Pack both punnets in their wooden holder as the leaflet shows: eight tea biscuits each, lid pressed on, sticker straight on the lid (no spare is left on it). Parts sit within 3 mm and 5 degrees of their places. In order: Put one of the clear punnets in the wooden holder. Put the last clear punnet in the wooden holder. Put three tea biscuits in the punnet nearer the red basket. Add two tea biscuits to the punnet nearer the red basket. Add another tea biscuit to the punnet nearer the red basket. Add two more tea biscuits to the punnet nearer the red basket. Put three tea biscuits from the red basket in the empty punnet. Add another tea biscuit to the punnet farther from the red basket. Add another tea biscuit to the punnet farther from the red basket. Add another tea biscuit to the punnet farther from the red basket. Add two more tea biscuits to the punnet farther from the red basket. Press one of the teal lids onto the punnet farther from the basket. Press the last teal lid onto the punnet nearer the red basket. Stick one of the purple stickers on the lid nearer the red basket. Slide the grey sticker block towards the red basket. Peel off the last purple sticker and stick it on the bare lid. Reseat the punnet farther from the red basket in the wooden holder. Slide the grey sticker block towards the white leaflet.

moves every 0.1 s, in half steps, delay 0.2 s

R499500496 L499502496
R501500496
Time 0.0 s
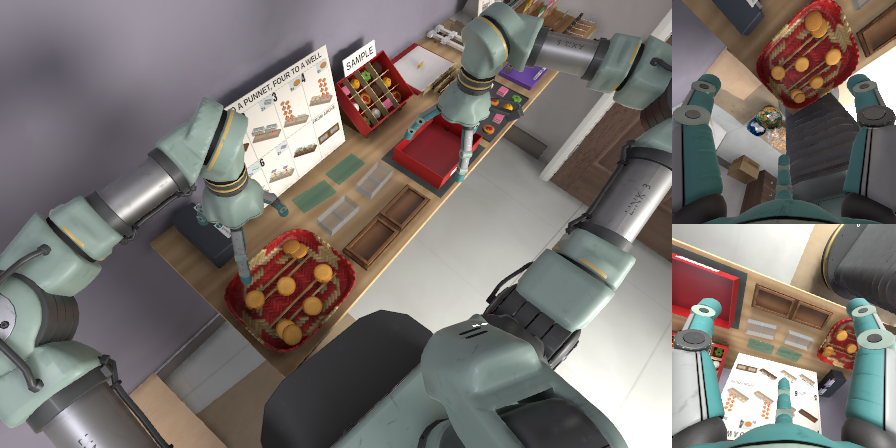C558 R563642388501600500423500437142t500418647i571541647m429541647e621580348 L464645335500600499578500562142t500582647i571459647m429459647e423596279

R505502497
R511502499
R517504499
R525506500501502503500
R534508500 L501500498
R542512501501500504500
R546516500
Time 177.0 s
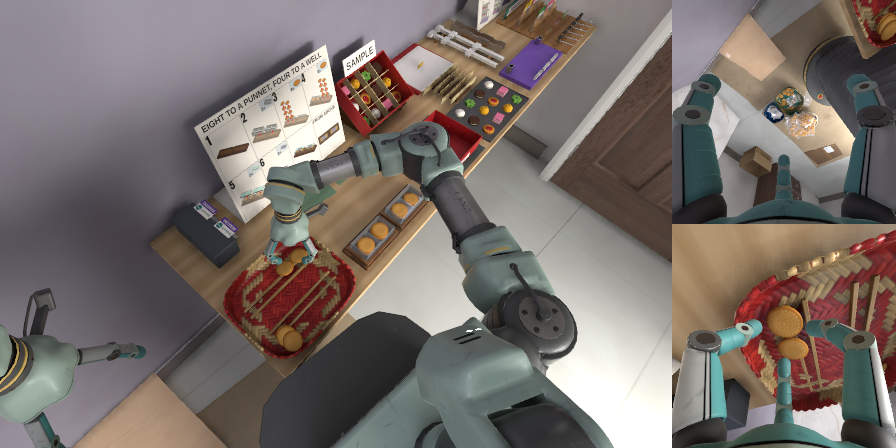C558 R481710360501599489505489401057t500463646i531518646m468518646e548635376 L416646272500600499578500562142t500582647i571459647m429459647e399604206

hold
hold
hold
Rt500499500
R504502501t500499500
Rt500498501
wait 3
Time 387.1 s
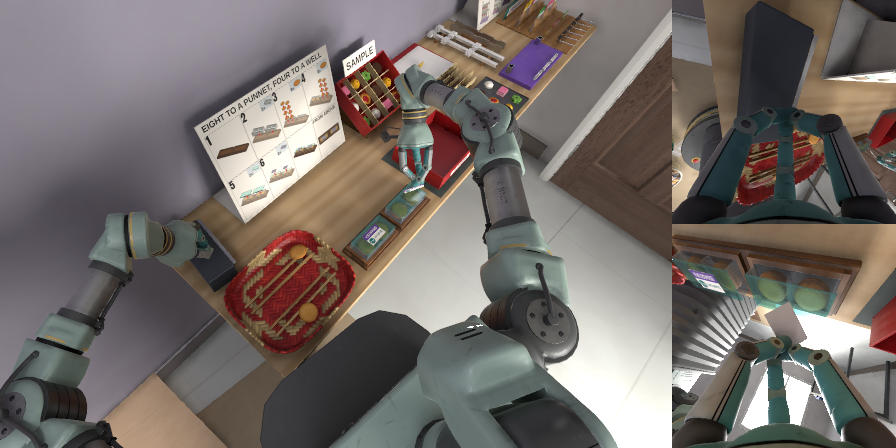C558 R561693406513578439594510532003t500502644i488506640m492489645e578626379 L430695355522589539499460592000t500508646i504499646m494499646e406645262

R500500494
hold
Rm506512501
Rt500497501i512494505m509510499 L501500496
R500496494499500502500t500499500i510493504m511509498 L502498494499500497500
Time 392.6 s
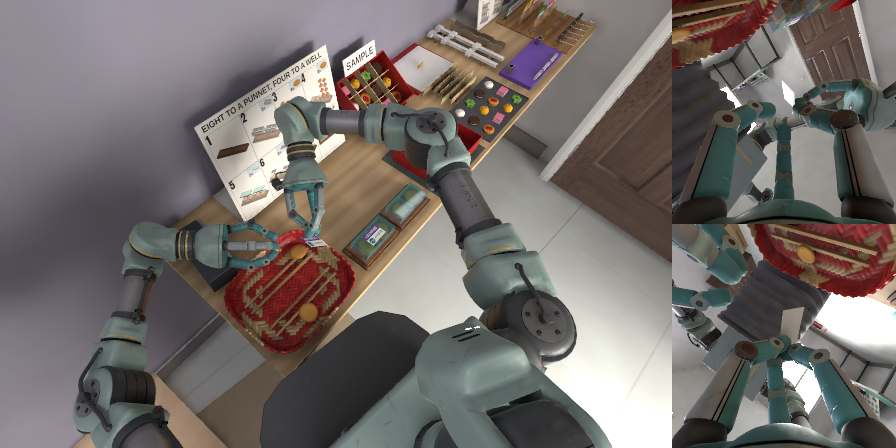C558 R494671353515552416595517527002t500501644i489506640m491490645e550628377 L472676346599514509491500600023t500520646i517490646m483490647e420667270

Rt500507495
Rt500506496i501488497m520504491
Rt500509494i498486495m523502488
hold
Rt500507496i500487497m521503490
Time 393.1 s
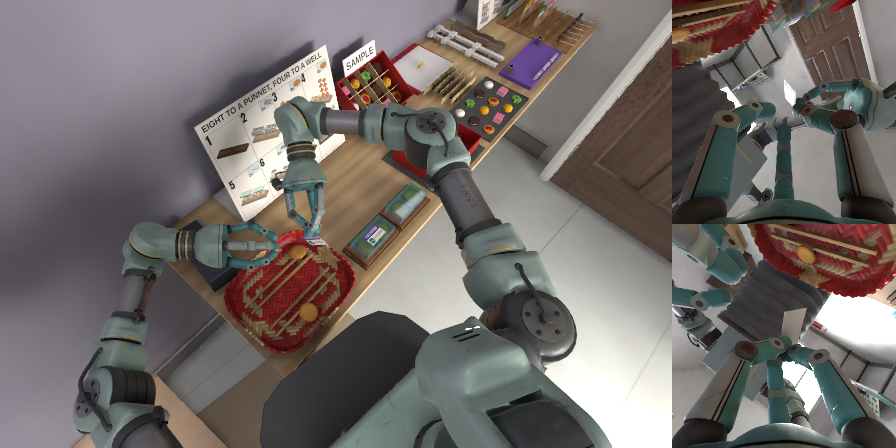C558 R494671353515552416595517527003t500502643i488506639m492489645e549628377 L472676346599514509491500600023t500520646i517490646m483490647e420667270

Rt500505498i504489499m518505493
Rt500502499i506490501m515507495
Rt500496502i514495506m507511501
Rt500494503i516496507m505512502
hold
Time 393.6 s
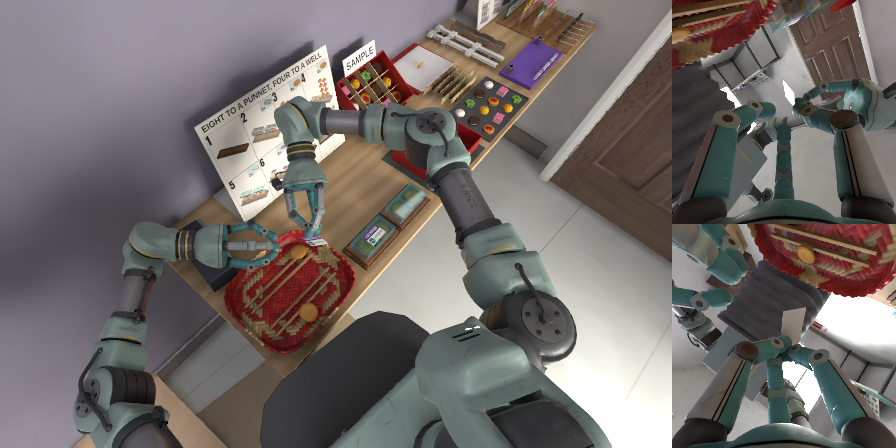C558 R494671353515552416595517527003t500501644i488506640m491490645e549628377 L472676346599514509491500600023t500520646i517490646m483490647e420667270

Rm506512501
hold
hold
Rt500499500i510493504m511509498
Rt500501500i508492503m513508497
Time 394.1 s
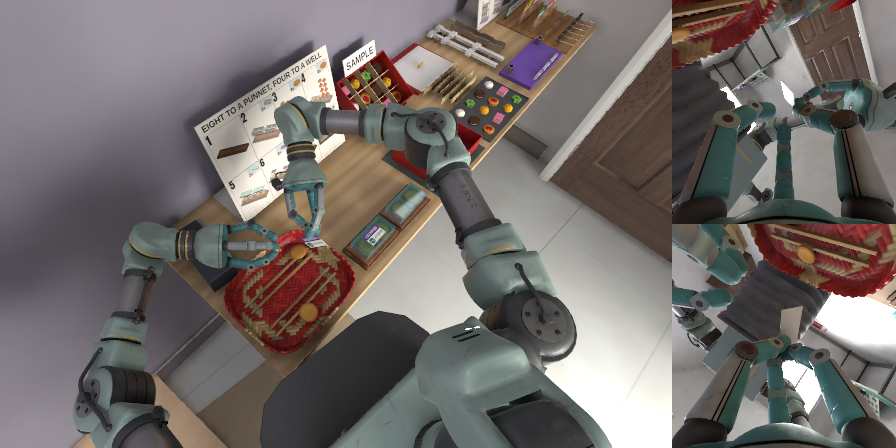C558 R494671353515552416595517527002t500501645i489506640m490490646e549628377 L472676346599514509491500600023t500520646i517490646m483490647e420667270

Rt500502498i506491501m515507495
hold
Rt500499500i509492503m512509498
Rt500508495i500487496m522503489
Rt500510494i497486494m524501487
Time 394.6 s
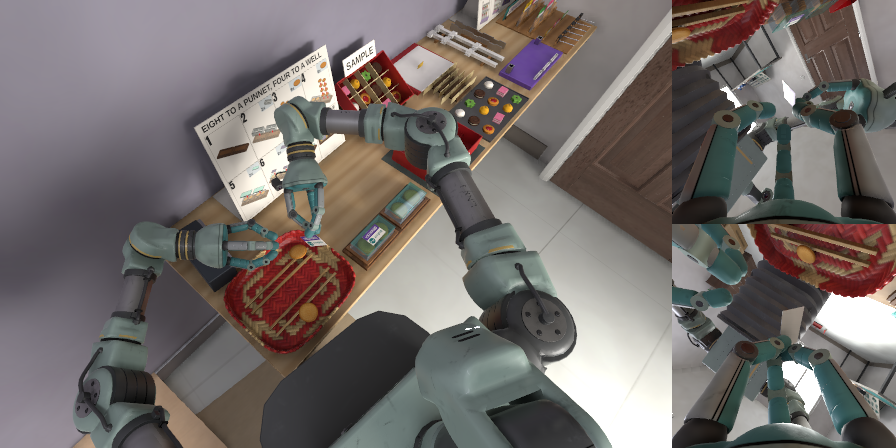C558 R494671353515552416595517527002t500501644i488506640m491490645e549628377 L472676346599514509491500600023t500520646i517490646m483490647e420667270

Rt500507496i500487497m521503490
Rt500507496i501487497
Rt500505497i502488498m519504492
Rt500503498i506490500m516506495
Rt500497501i512494505m509510499
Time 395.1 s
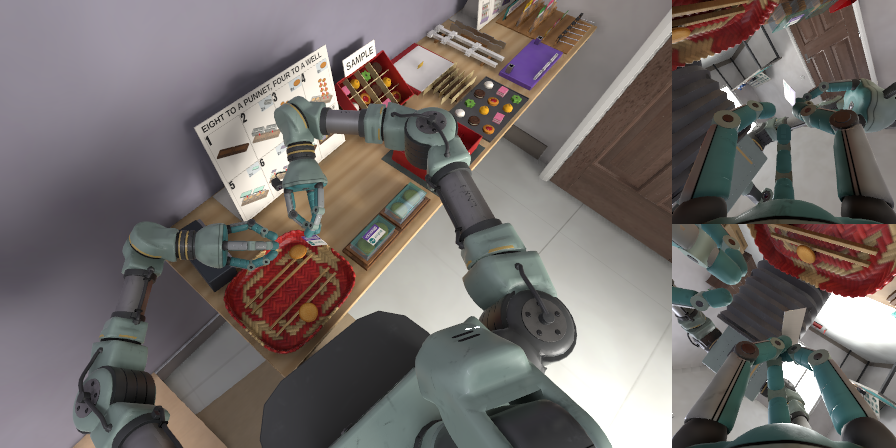C558 R494671353515552416595517527003t500502644i488506639m492489645e549628377 L472676346599514509491500600023t500520646i517490646m483490647e420667270

Rt500495502i515495506m506512501
Rt500498501i511493505m510510499
Rt500501499i507491502m514507496
Rt500504498i504489500m518505493
Rt500505497i503488499m519505492
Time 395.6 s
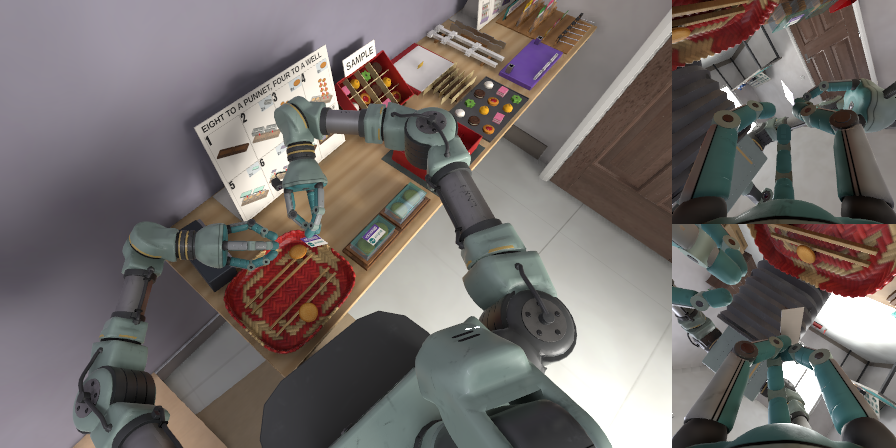C558 R494671353515552416595517527003t500501644i488506640m491490645e549628377 L472676346599514509491500600023t500520646i517490646m483490647e420667270

Rt500507496i501487497m521503491
Rt500505497i503489499m518505493
hold
Rt500503498i505490500m516506494
Rt500502499i507491502m514507496
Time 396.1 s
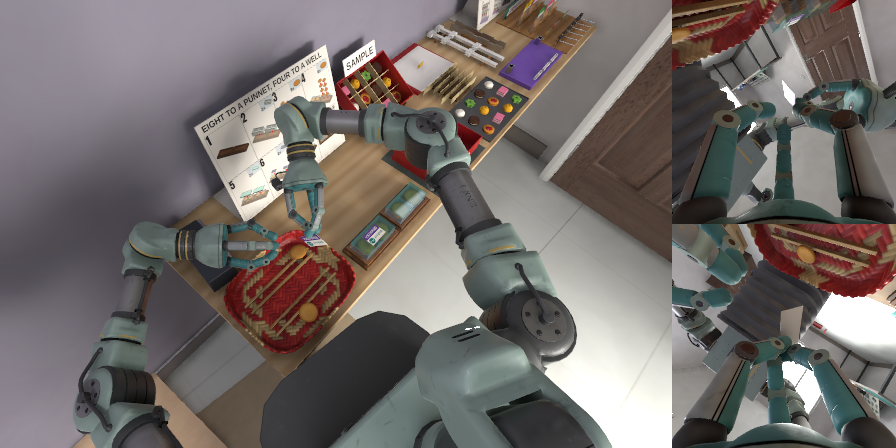C558 R494671353515552416595517527003t500502644i488506640m492489645e549628377 L472676346599514509491500600023t500520646i517490646m483490647e420667270

Rt500501500i508491503m513508497
hold
Rt500496502i513494506m508511500
Rt500495502i515496506m505512501
Rt500495502
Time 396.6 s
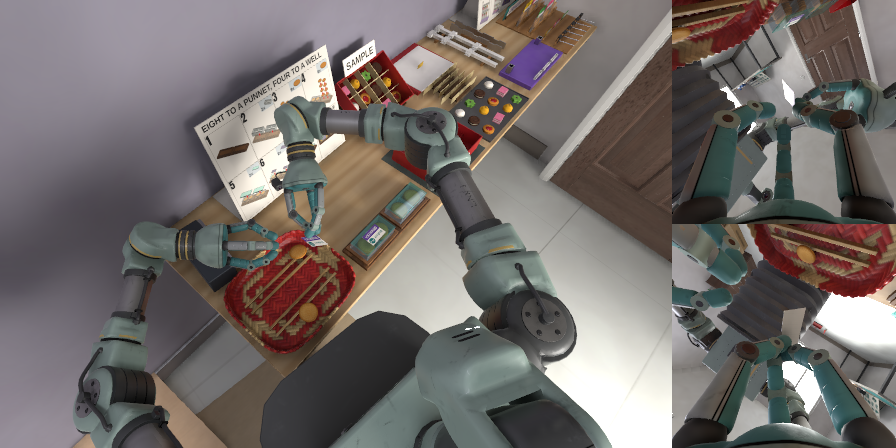C558 R494671353515552416595517527003t500501644i488506640m491490645e549628377 L472676346599514509491500600023t500520646i517490646m483490647e420667270

Rt500496501i513495505m508511500
Rt500504498i504489500m517505494
Rt500508495i500487496m522503490
Rt500509494i498486495m523502488
Rt500504498i504489500m517505494
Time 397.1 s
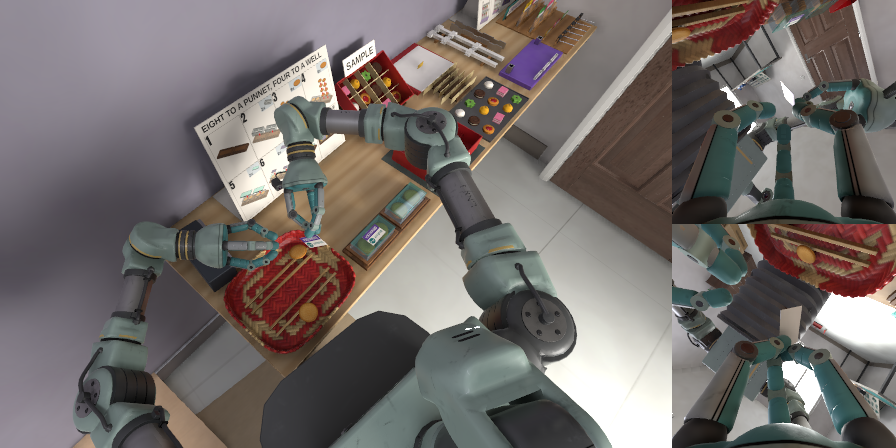C558 R494671353515552416595517527003t500501644i488506640m491490645e549628377 L472676346599514509491500600023t500520646i517490646m483490647e420667270

Rt500505497i502488498m519504492
Ri503488499m518505493
Rt500499500i510492503m511509498
Rt500496502i514494506m507511501
Ri514495506
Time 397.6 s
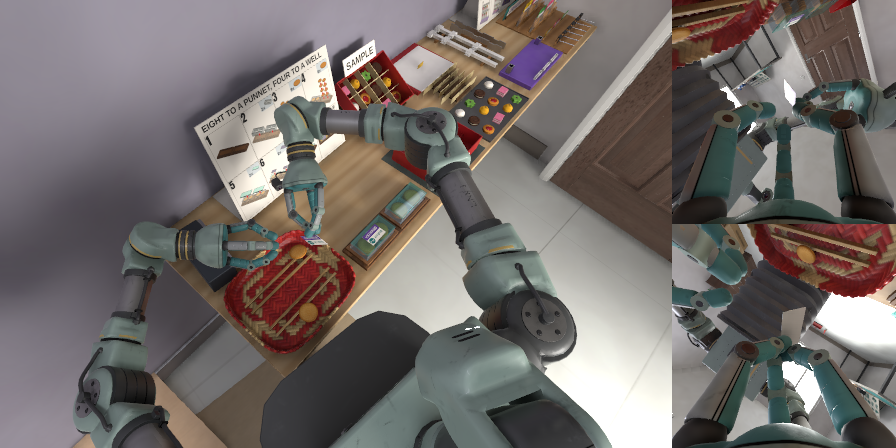C558 R494671353515552416595517527003t500502644i488506640m492490645e549628377 L472676346599514509491500600023t500520646i517490646m483490647e420667270

Rt500499500i509492503m512509497
Rt500498501i512494505m509510499
Rt500501500i508492503m513508497
Rt500506497i502488498m520504492
Rt500504498i504489500m517506494
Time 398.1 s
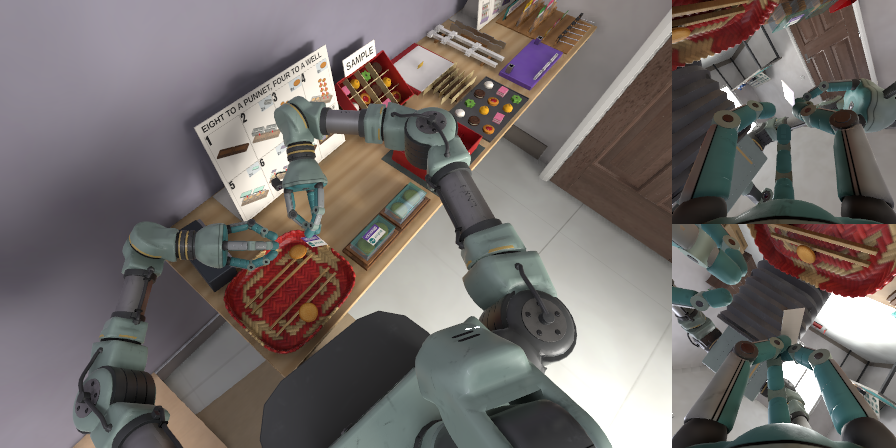C558 R494671353515552416595517527003t500501644i488506640m491490645e549628377 L472676346599514509491500600023t500520646i517490646m483490647e420667270

Rt500498501i511493504m510510499
Rt500497501i512494505m508510500
Ri512494505
Rt500498501i511493504m510510499
Rt500499500i509492503m512509497
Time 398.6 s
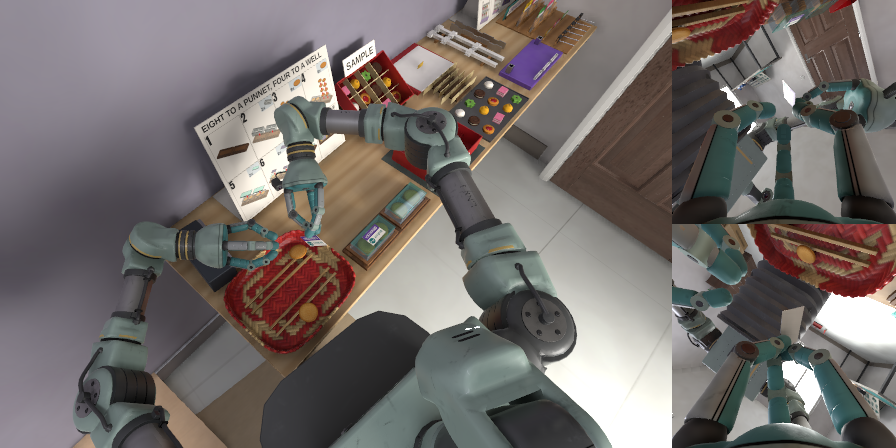C558 R494671353515552416595517527002t500501644i489506640m491490646e549628377 L472676346599514509491500600023t500520646i517490646m483490647e420667270

Rt500501499i508492502m513508496
Rt500502499i507491502m514507496
Rt500507496i501488497m521504491
Rt500508495i500487496m522503490
Rt500504497i504489499m517505493
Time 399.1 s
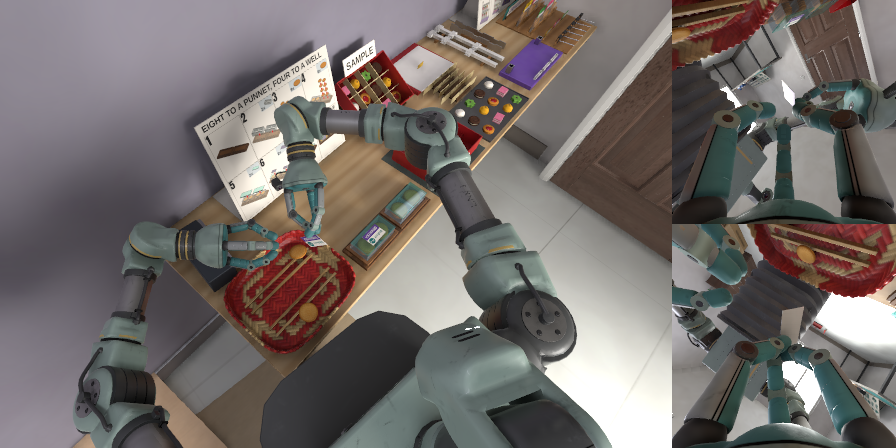C558 R494671353515552416595517527003t500501644i488506640m492490645e549628377 L472676346599514509491500600023t500520646i517490646m483490647e420667270

hold
Rt500505497i503488499m519505493
Rt500507496i500487497m521503491
Rt500505497i503488499m519505492
Rt500498501i511493504m510510498
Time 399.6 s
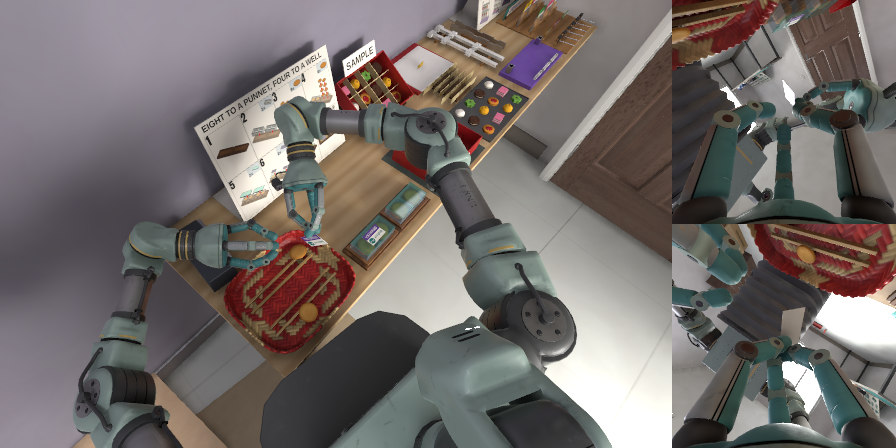C558 R494671353515552416595517527003t500502644i488506639m492489645e549628377 L472676346599514509491500600023t500520646i517490646m483490647e420667270

Rt500497501i512494505m508511499
Rt500499500i510493503m511509498
Rt500503499i505490501m516506495
Rt500506497i502488498m520504492
Rt500506496i501488497m520504491
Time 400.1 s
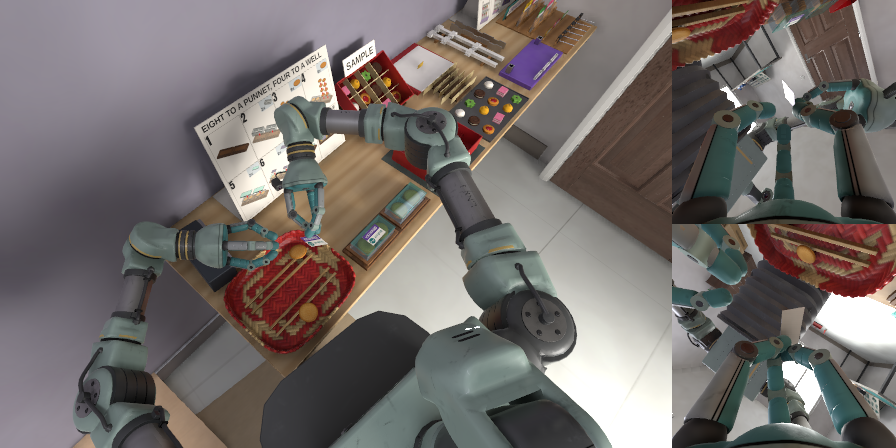C558 R494671353515552416595517527003t500501644i488506640m491490645e549628377 L472676346599514509491500600023t500520646i517490646m483490647e420667270

Rt500499500i509492503m512509498
Rt500501499i508491502m513508496
Rt500505496i502488498m519504492
Rt500504497i504489499m518505493
Rt500505497i503489499m518505493
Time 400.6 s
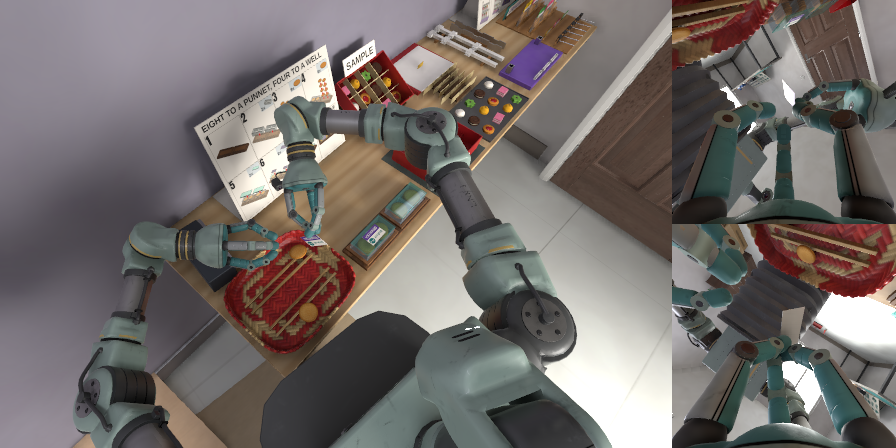C558 R494671353515552416595517527003t500501644i488506640m491490645e549628377 L472676346599514509491500600023t500520646i517490646m483490647e420667270

Rt500508495i499486496m522503489
Rt500509495i498486495m523502488
Rt500506497i502488498m520504492
Rt500503498i505490500m516506494
Rt500499501i510493504m511509499
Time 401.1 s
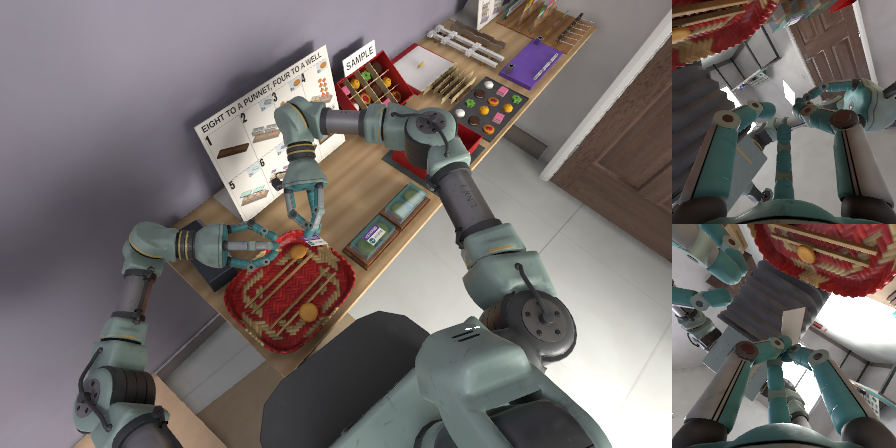C558 R494671353515552416595517527004t500502644i487506639m492489645e549628377 L472676346599514509491500600023t500520646i517490646m483490647e420667270

Rt500495503i515495507m506512502
Rt500494503i516496507m505512502
Rm506512501
Rt500495502
hold
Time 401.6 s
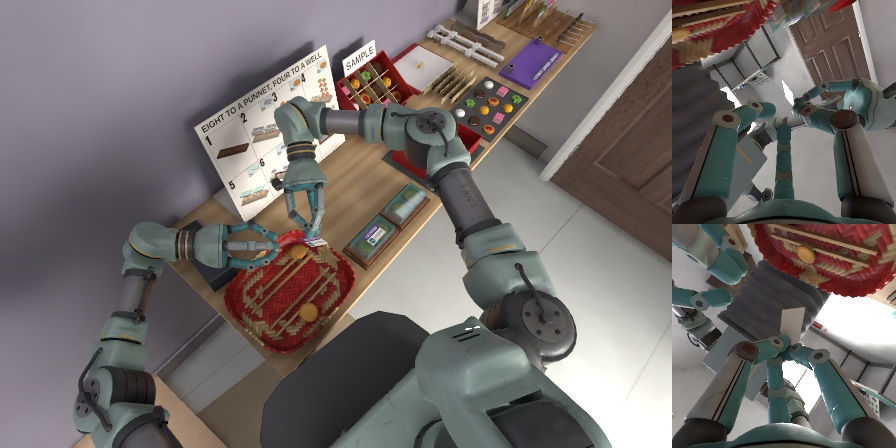C558 R494671353515552416595517527002t500501645i489507640m490490646e549628377 L472676346599514509491500600023t500520646i517490646m483490647e420667270

Rt500498500i511493504m510510498
Rt500501500i508492503m513508497
Rt500504497i504489499m518505493
Rt500507495i500487496m522503490
Rt500502498i506490501m515507495
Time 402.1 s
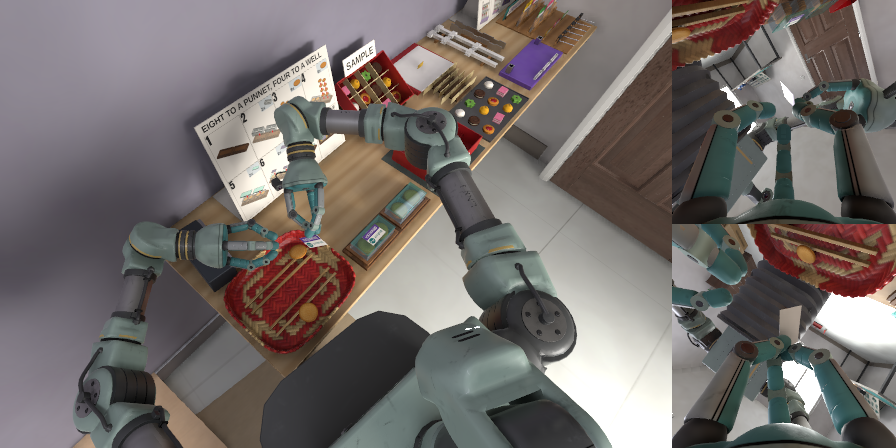C558 R494671353515552416595517527003t500501644i489506640m491490645e549628377 L472676346599514509491500600023t500520646i517490646m483490647e420667270

Rt500508495i500487496m522503489
Rt500510494i497485494m525501487
Rm524502487
Rt500506496i502488498m520504491
Rt500503499i505490501m516506495
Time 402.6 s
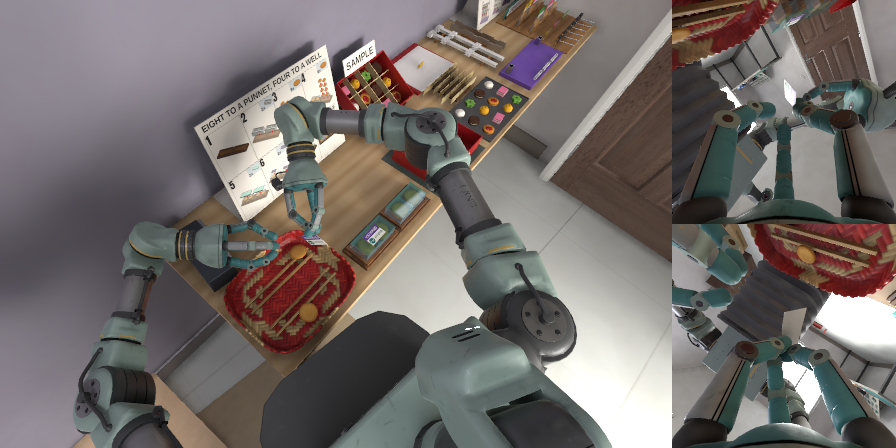C558 R494671353515552416595517527004t500502643i487506639m492489644e549628377 L472676346599514509491500600023t500520646i517490646m483490647e420667270

Rt500501499i507491502m514507496
Rt500496502i514495506m507511500
Rt500494503i516496507m505512502
Rm505512501
Rm506512501
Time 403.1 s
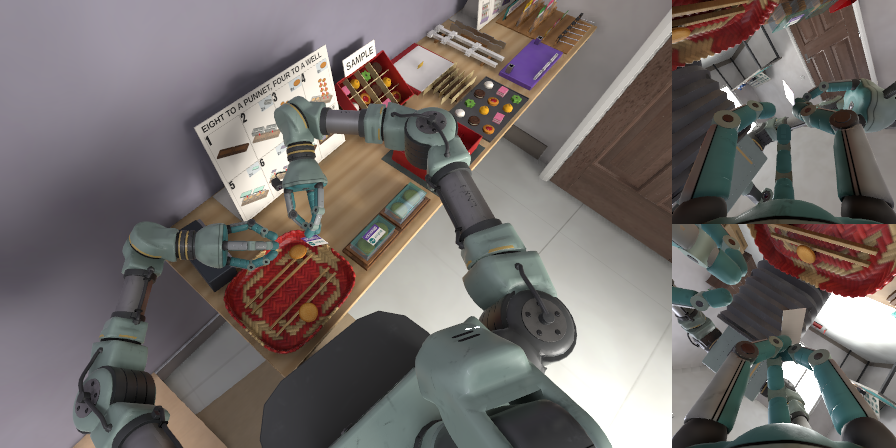C558 R494671353515552416595517527003t500501644i488506640m491490646e549628377 L472676346599514509491500600023t500520646i517490646m483490647e420667270

Rt500496502i514495506m507512500
Rt500499500i509492503m512509497
Rt500501499i507491502m514508496
Rt500504497i504489499m517505493
Rt500507496i500487497m521503491
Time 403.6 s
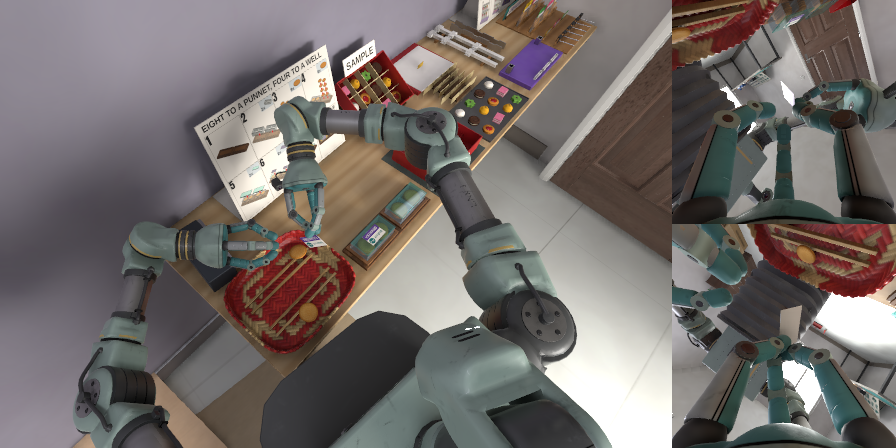C558 R494671353515552416595517527002t500501644i489506640m491490645e549628377 L472676346599514509491500600023t500520646i517490646m483490647e420667270

Rt500508495i500487496m522503490
Rt500509495i499486495m523502489
Rt500505497i503489499m518505493
Rt500504497i504489499
Rt500500499i508491503m513508497
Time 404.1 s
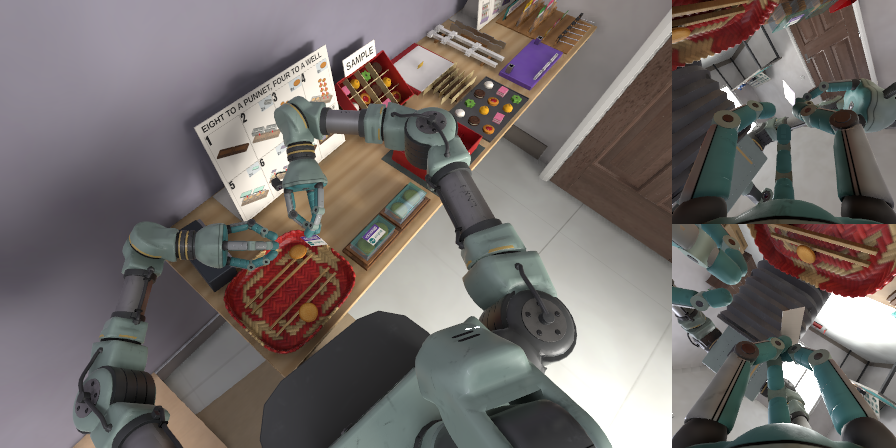C558 R494671353515552416595517527003t500502644i488506639m492489645e549628377 L472676346599514509491500600023t500520646i517490646m483490647e420667270

Rt500499501i510492504m511509498
Rt500501500i508492503m513508497
Rt500498501i511493504m510510499
Rt500495502i515496506m505512501
Rt500496502i514495506m507511501
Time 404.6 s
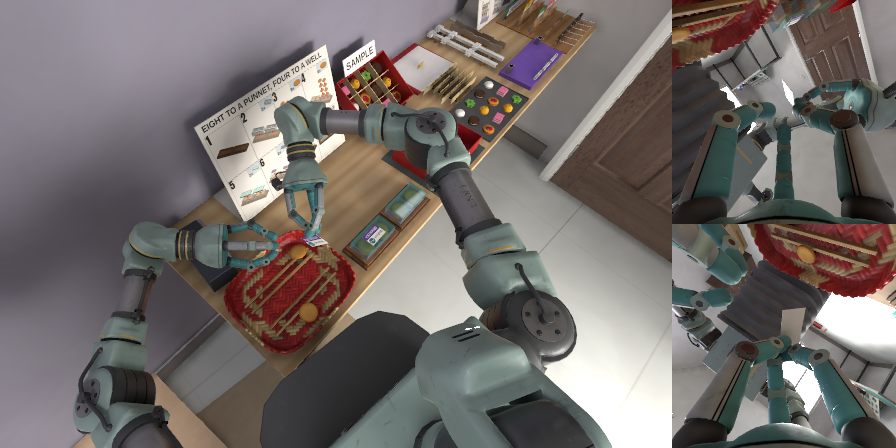C558 R494671353515552416595517527003t500501644i488507640m491490645e549628377 L472676346599514509491500600023t500520646i517490646m483490647e420667270

Rt500503498i505490500m516506494
Rt500506497i502488498m520504492
Rt500504498i504490500m517506494
Rt500505497i503488499m518505493
Rt500502499i506490502m514507496
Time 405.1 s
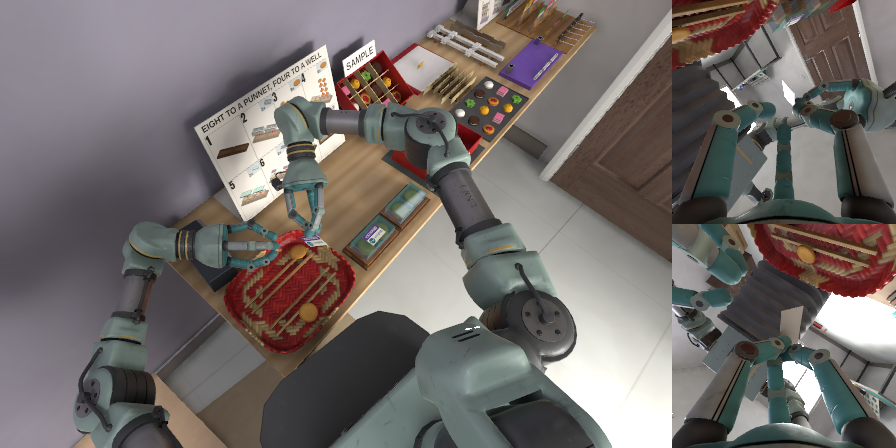C558 R494671353515552416595517527003t500502644i488506640m492490645e549628377 L472676346599514509491500600023t500520646i517490646m483490647e420667270

Rt500501499i508491502m513508496
Rt500499500i510493503m511509498
Rt500497501i513494505m508511500
Rt500503498i505490500m516506494
Rt500506496i501488497m520504491
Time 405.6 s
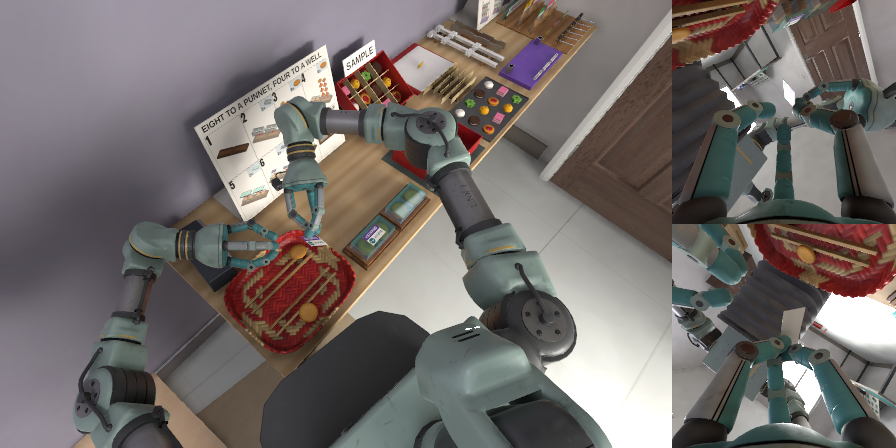C558 R494671353515552416595517527003t500501644i489507640m491490645e549628377 L472676346599514509491500600023t500520646i517490646m483490647e420667270

Rt500507496i500487497m522503490
Rt500509494i498486495m523502488
Rm523502488
Rt500506496i502488497m520504491
hold
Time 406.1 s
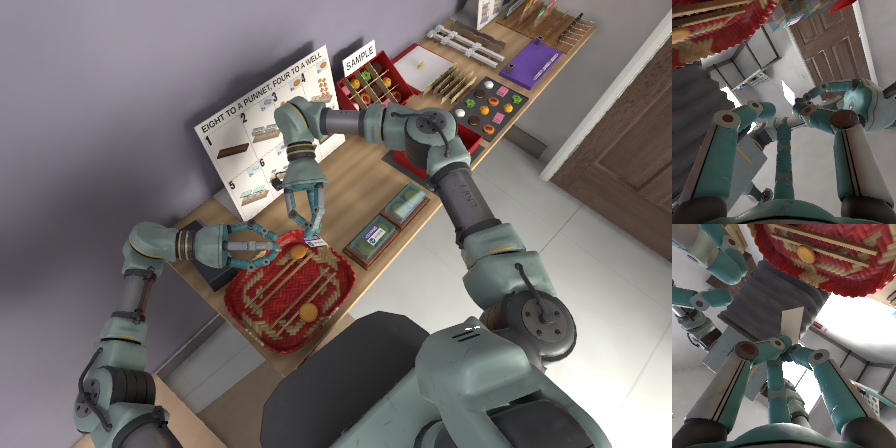C558 R494671353515552416595517527003t500502643i488506639m492489644e549628377 L472676346599514509491500600023t500520646i517490646m483490647e420667270

Rt500504497i503488499m518505493
Rt500503498i505489500m517506494
Rt500501500i508491503m513508497
Rt500499501i510493504m511509498
Rt500497502i513494506m508511500
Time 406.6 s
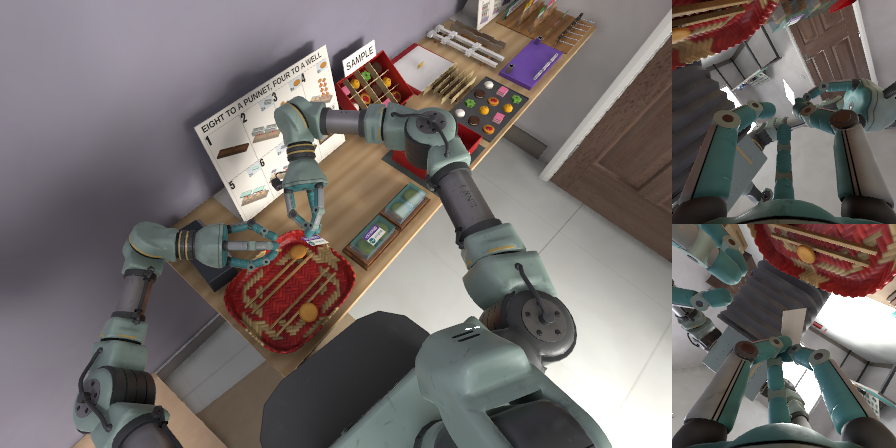C558 R494671353515552416595517527003t500502643i488506639m492490645e549628377 L472676346599514509491500600023t500520646i517490646m483490647e420667270

Rt500494503i515495507m505512502
hold
Rt500495502m507512501
Rm506512501
Rt500497501i512494505m508511499
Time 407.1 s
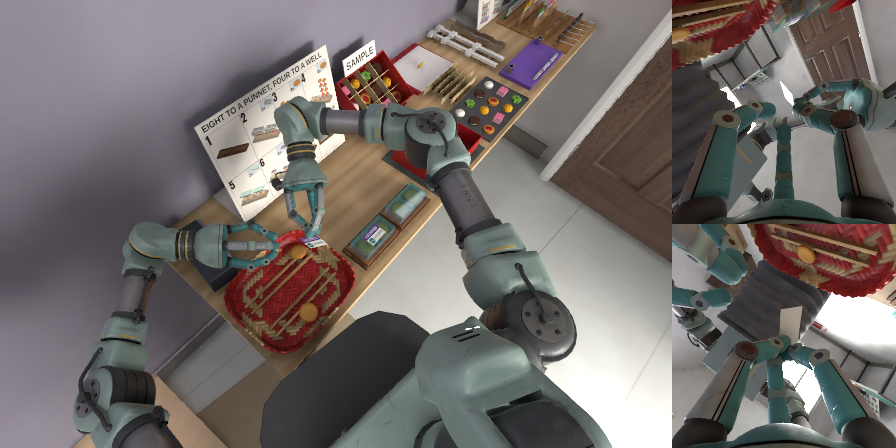C558 R494671353515552416595517527002t500501644i489506640m491490646e549628377 L472676346599514509491500600023t500520646i517490646m483490647e420667270

Rt500501499i508492502m513508496
Rt500504498i504490500m517506494
Rt500508495i500487496m522503490
Rt500508495i499487496m522503490
Rt500505496i502488498m519504492
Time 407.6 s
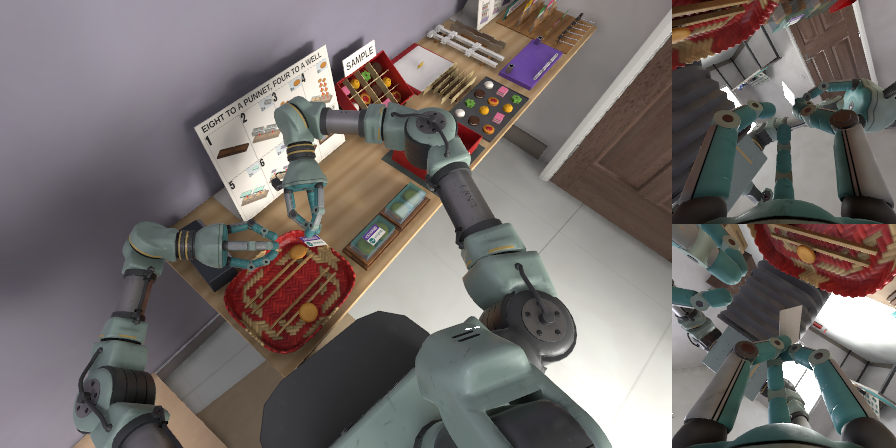C558 R494671353515552416595517527003t500501644i488506640m491490645e549628377 L472676346599514509491500600023t500520646i517490646m483490647e420667270

Rt500505497
hold
Rt500506496i502488497m520504491
Rt500501499i507491502m514507496
Rt500501500i509492503m512508497
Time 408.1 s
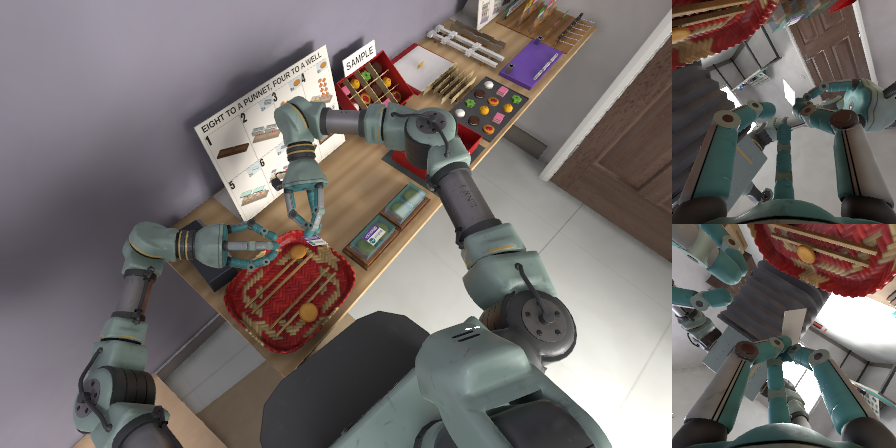C558 R494671353515552416595517527003t500502644i488506639m492489645e549628377 L472676346599514509491500600023t500520646i517490646m483490647e420667270

Rt500503499i505490501m516506495
Rt500501499i507491502m514507496
Rt500496502i514495506m507511501
Rt500495502m506512501
Rt500501499i507491502m514508496
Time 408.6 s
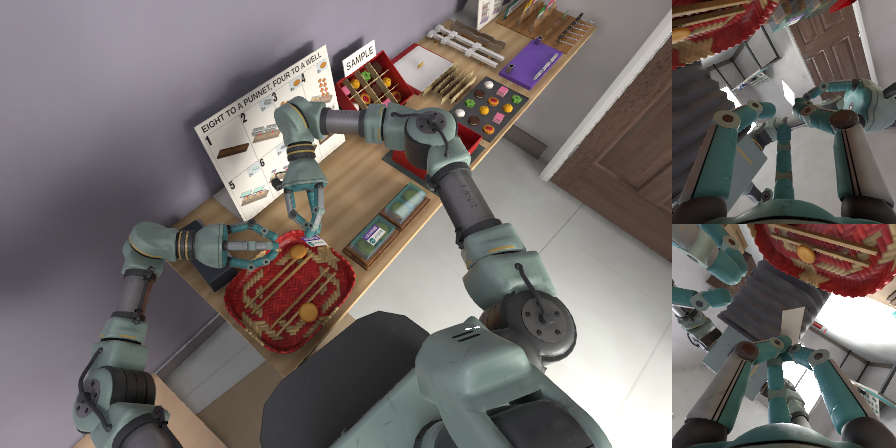C558 R494671353515552416595517527003t500501644i488506640m491490645e549628377 L472676346599514509491500600023t500520646i517490646m483490647e420667270

Rt500501499i508491502m513508496
Rt500504498i504489500m517506494
Rt500506496i501488497m520504491
Rt500507496
Rt500504497i503489499m518505493
